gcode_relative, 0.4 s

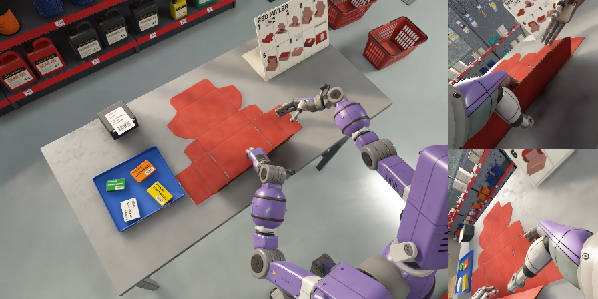R 669 -199 78, -1 97 -26, 78 -15 -60, 96, tips 15 -13 123, 21 106 124, 4 106 125, -12 107 121. L 573 18 30, 9 -3 -100, -95 31 -10, 52, tips 15 -13 125, 21 -80 126, 4 -80 125, -12 -81 121. Base. Camera 266 486 1235, 32 -29 -90, -58 -81 6

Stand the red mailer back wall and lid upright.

T2 G91 G1 X-1.7 Y-3.0 Z0.0 A0.0 B0.0 C5.7 S52.7
